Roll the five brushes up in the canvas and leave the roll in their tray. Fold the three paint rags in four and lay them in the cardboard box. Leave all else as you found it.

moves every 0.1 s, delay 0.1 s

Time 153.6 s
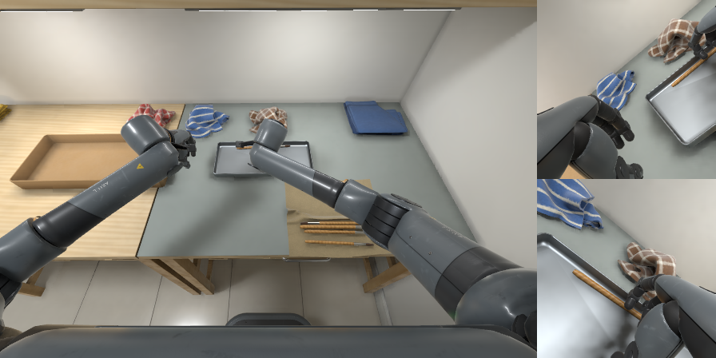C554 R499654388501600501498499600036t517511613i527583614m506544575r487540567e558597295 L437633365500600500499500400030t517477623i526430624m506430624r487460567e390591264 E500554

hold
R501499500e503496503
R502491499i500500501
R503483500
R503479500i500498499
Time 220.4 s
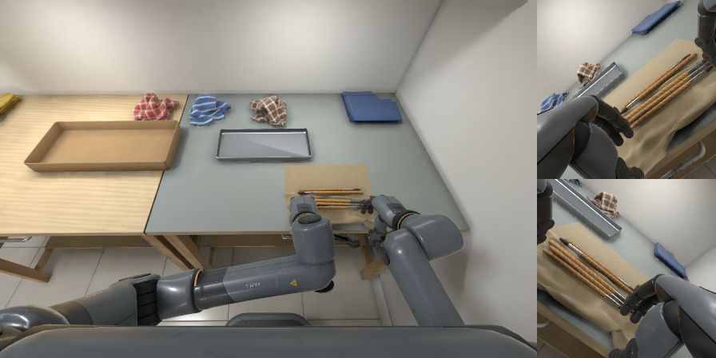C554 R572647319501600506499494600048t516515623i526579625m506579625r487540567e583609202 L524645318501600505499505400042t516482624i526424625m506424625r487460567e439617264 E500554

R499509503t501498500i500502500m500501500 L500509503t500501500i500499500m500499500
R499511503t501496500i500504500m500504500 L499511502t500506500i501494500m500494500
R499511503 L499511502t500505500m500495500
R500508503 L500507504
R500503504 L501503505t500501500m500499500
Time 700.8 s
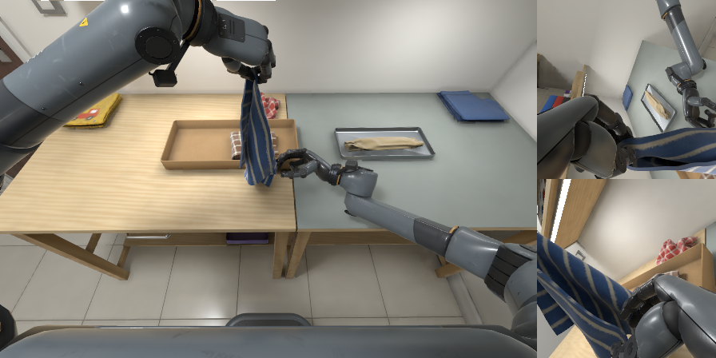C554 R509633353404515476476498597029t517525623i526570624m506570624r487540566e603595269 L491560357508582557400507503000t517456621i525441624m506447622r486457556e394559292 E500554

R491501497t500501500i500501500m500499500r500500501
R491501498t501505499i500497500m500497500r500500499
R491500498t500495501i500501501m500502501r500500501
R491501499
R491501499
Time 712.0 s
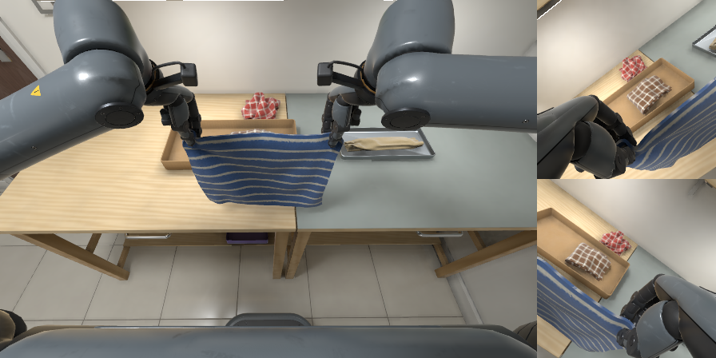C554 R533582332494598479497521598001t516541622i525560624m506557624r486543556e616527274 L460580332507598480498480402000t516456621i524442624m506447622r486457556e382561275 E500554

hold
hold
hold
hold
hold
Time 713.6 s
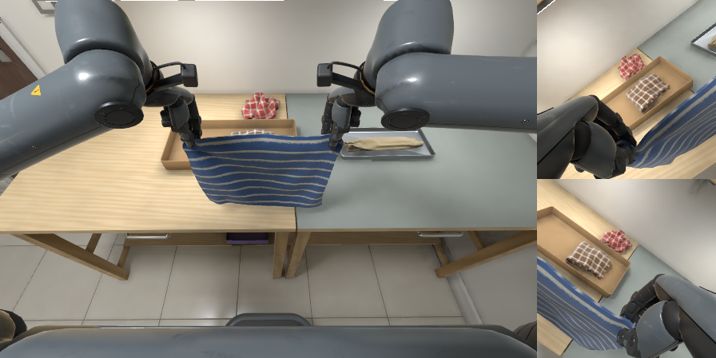C554 R533583331494597477497523597001t516541622i525560624m506557624r486543556e616527274 L460581331507597477498477403000t516456621i524442624m506447622r486457556e382561276 E500554

R500506492494499500500 L500507492494501500500
R501507492494500500500 L500507492493501500500
R501507493494500500500 L500508493494500500500
R500508498495500500500e497499504 L500509497496500500500
R499509503 L499509502497500500500
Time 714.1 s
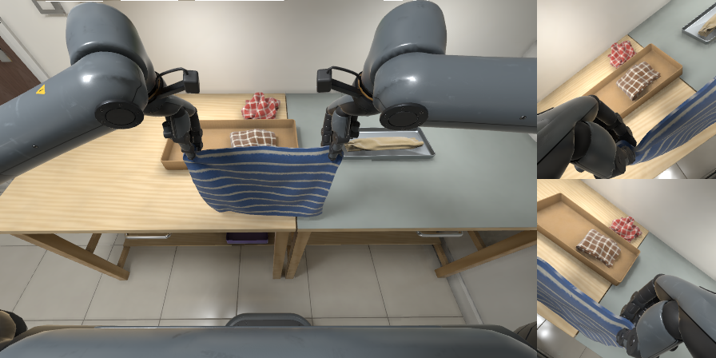C554 R533587327494594466496534594001t516541622i525559624m506557624r486543556e616527275 L460585327507594467497467406000t516456621i524442624m506447622r486457556e382562276 E500554

R499510505498500499500 L499509505498500500500
R500510505 L499510506499500500500
R501510505499499500500 L500510505499500500500
R501510506499499500500 L501510506498500500500
R501511511499500500500 L501510512
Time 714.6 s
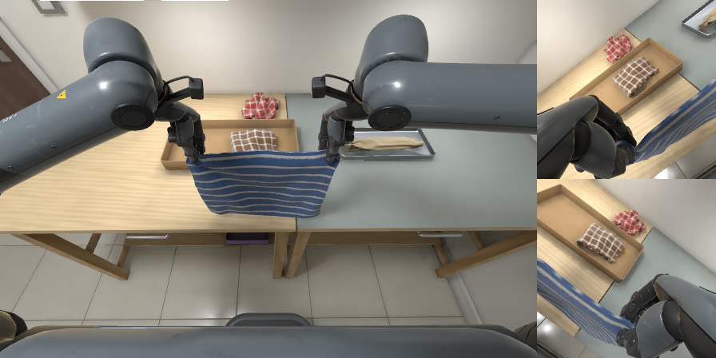C554 R533592329495593463496537593001t516541622i525559624m506557624r486543556e615529278 L460590329507593463497463407000t516456621i524442624m506447622r486457556e383564276 E500554

R501512517 L500511517
R501513520 L500513519
R500514519 L501514519
R500513518 L501513519
R501512518 L501512519501500500500
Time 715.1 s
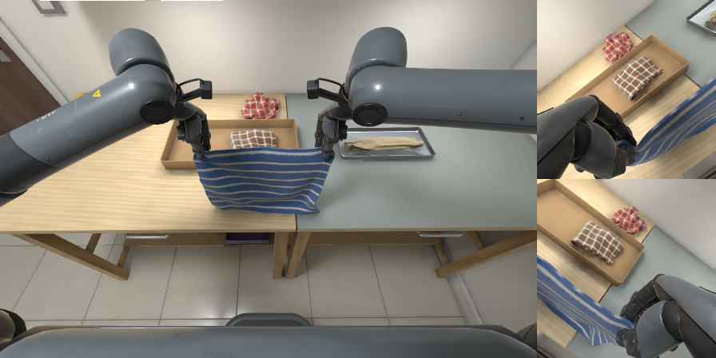C554 R533598338495592462496538593001t516541622i525559624m506557624r486543556e612533283 L460596338507592462497462407000t516456621i524442624m506447622r486457556e386567280 E500554

R500513519502500500500 L500513520502500500500
R499515520503500500500 L499514520503500500500
R499515520504500500500 L499515520503500500500
R499514520e495507508 L499514519504499500500
R500513519503501500500e495504507 L500514519504499500500
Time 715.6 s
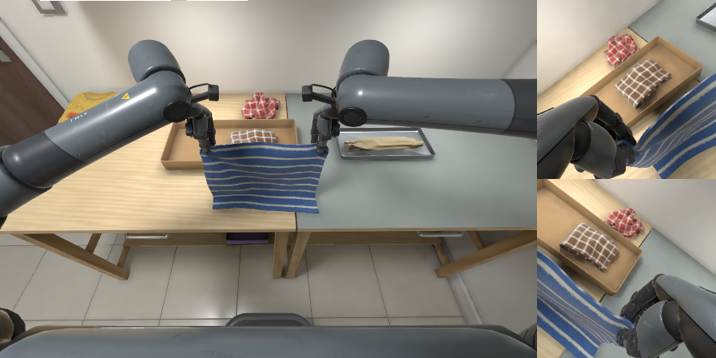C554 R533606349495594466496534594001t516541622i525559624m506557624r486543556e609538288 L460604349506594466497466406000t516456621i524442624m506447622r486457556e390570283 E500554

R501514519504501500500 L500515519504500500500
R501515519505500500500 L500515519505500500500
R501514519506500501500 L500515518506500500500
R500515517507501500500 L500515517506499500500
R500515516507501500500 L500515516507499500500
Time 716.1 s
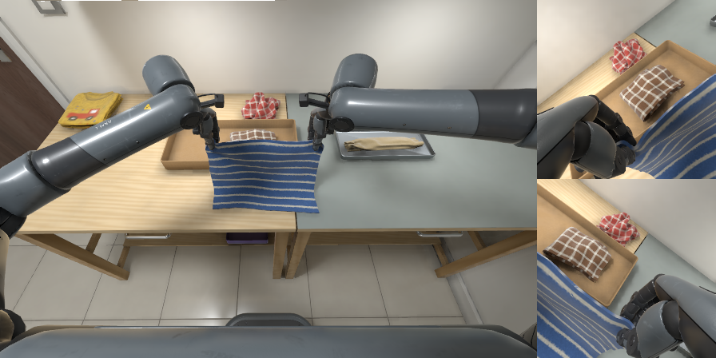C554 R533614360495596473496527596001t516541622i525559624m506557624r486543556e606542292 L460612360507596474497474404000t516456621i525442624m506447622r486457556e393574285 E500554

R499515517507500500500 L499515516507499500500
R500514517506500500500 L498514515506500500500
R500509510504500500500 L499509510504500500500
R501503503
hold
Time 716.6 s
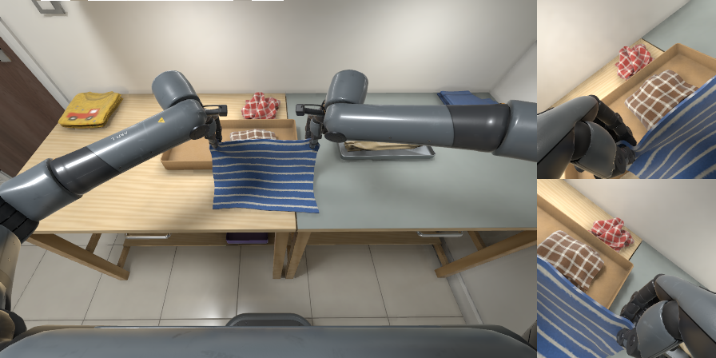C555 R533621367495598482497518598001t516541622i525559624m506557624r486543556e604547294 L460619367507598483498483402000t516456621i525442624m506446622r486457556e395577285 E500554

hold
hold
hold
hold
R500500500
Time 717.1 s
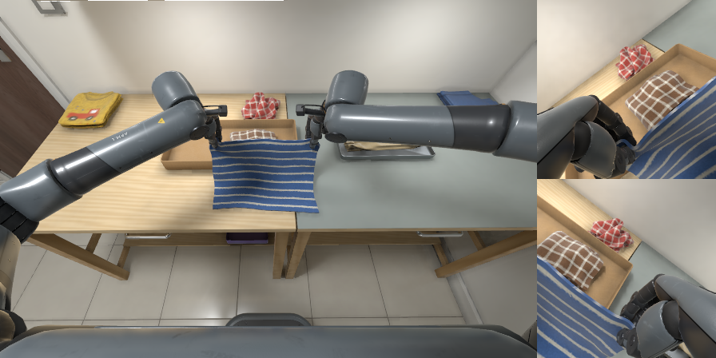C554 R533621367495598482497517598001t516541622i525559624m506557624r486543556e604547294 L460619367507598483498483401000t516456621i525442624m506446622r486457556e395577285 E500554

hold
hold
hold
hold
hold
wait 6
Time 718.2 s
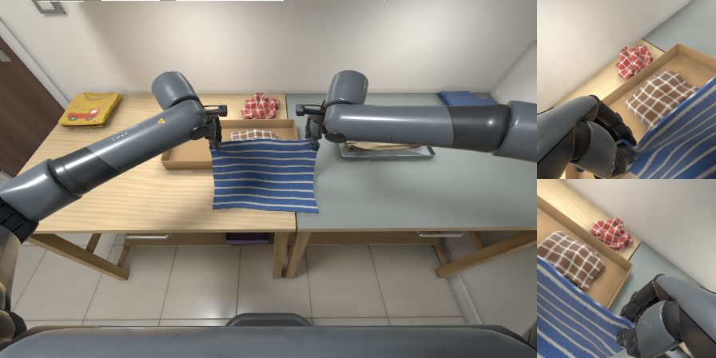C554 R533621368495598482497517598001t516541622i525559624m506557624r486543556e604547294 L460619367507598483498483401000t516456621i525442624m506446622r486457556e395577285 E500554

hold
hold
hold
hold
hold
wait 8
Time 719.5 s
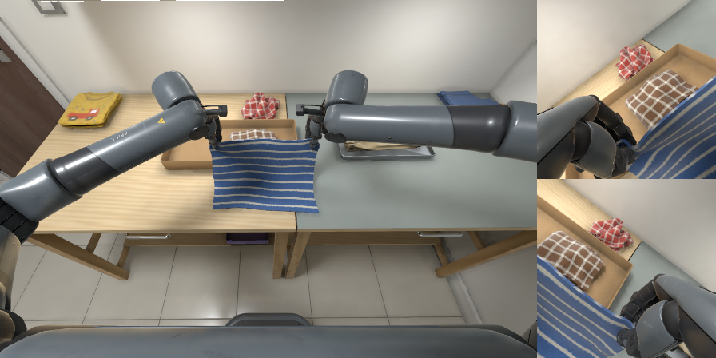C554 R533621368495598482497517598001t516541622i525559624m506557624r486543556e604547294 L460619367507598483498483401000t516456621i525442624m506446622r486457556e395577285 E500554

hold
hold
hold
R501505499504501500500 L500505500504499500500
R502510498508501500500 L501511499508499500500
R502513497510501500500m500484491 L501514498509499500500
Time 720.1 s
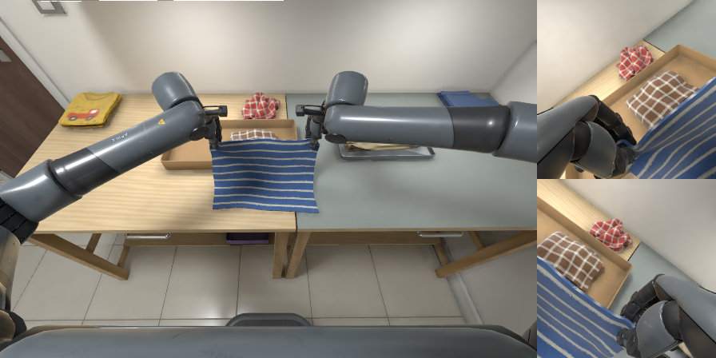C554 R533621368495599485497515599001t516541622i525559624m506557624r486543556e604548294 L460619367507599485499485401000t516456621i525442624m506446622r486457556e395578284 E500554

R502512496510501501500 L501512496509500500500
R501510490509501500500e508508491 L501510491510500500500
R500508484509500500500e509506490 L501508486510499500500
R500506481510500500500 L499506482509499500500
R500506480509501500500 L499506482509499500500e490505479
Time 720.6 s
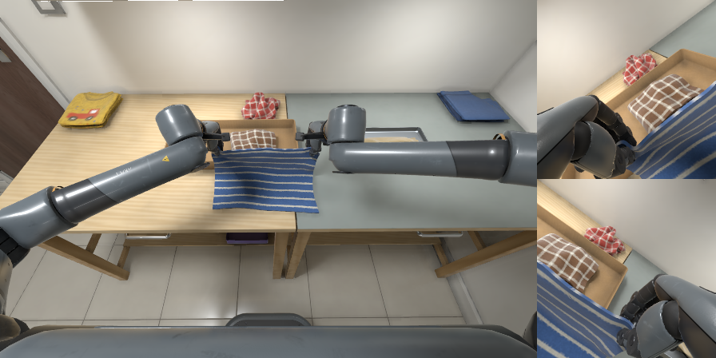C554 R534627364495600502499498600001t516541622i525559624m506557624r486543556e608552289 L460625364507600503500503400000t516456621i525442624m506446622r486457556e392583276 E500554

R500506482509501500500 L500506483509499500500
R500508483509500500500 L500507483509500500500
R500511483510500500500 L499510483510500500500
R500512483511501500500 L499512484511499500500
R499513482511501500500 L500513484511499500500
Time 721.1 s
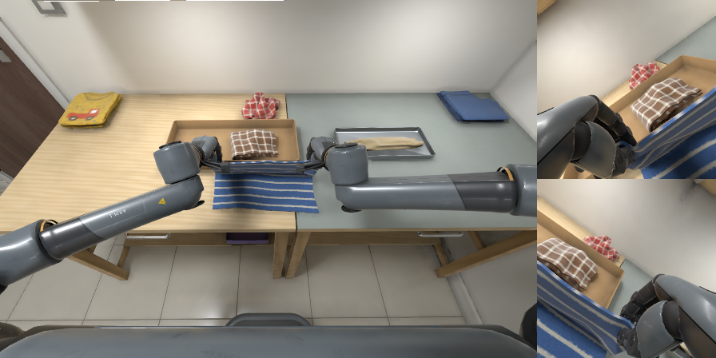C554 R534631356495598520499480598001t516541622i525560624m506557624r486543556e612559283 L460629355507598520501520402000t516456621i525442624m506446623r486457556e387587265 E500554

R499513482511501500500 L500513484511499500500
R499513483511501500500 L499512485511499500500
R500513484510501500500 L499512485511499500500
R500514484510500500500 L500514486510500500500
R500515485509500500500 L500515487509500500500e503508481
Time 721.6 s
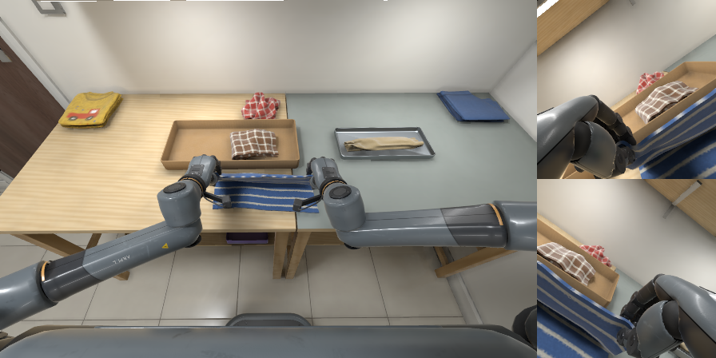C554 R533637347496592539501461592000t516542621i525560625m506557624r486543556e613569278 L460635347506592540502540408000t516456621i525442624m506446623r486457556e388594252 E500554

R501516486508501501500 L500515487509499500500e503508483
R500516486508501501500 L500516486509499500500
R500515485509500500500e496515495 L500516486508499500500
R500515486508500499500e495513497 L500514487508500500500
R500513489506500500500e495511498 L500513489506500500500
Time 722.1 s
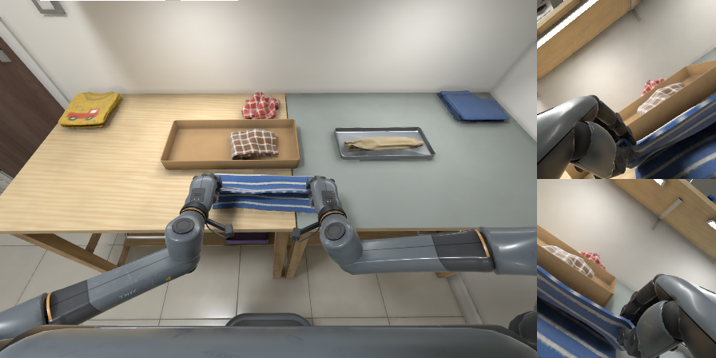C554 R533645340495584554502446584000t516542621i525560625m506557624r486543556e612578274 L460643340506584554503554416000t516456621i525442624m506446623r486457556e390598242 E500554

R500510493504500500500 L500511492503500500500
R501508495503501500500 L500509495502500500500
R501508495502501500500 L500508495502500500500
R500509494502500500500 L500509495503500500500
R501508495502500500500 L500508496
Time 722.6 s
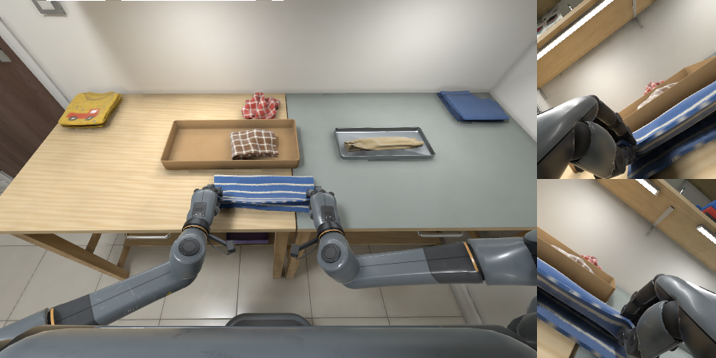C554 R533650336496580560503440580000t516542621i525560625m506557624r486543556e610583273 L460649336506580560503560420000t516456621i525442624m506446623r486457556e391600238 E500554

R501505497 L500505497501500500500
hold
hold
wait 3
R500498501t505529485m500484491 L500499501t505472485i499518493m500513493
R500497501t504519491i499486494m500489494r500499503 L500498501t504481491i499513495m500508496r500501503
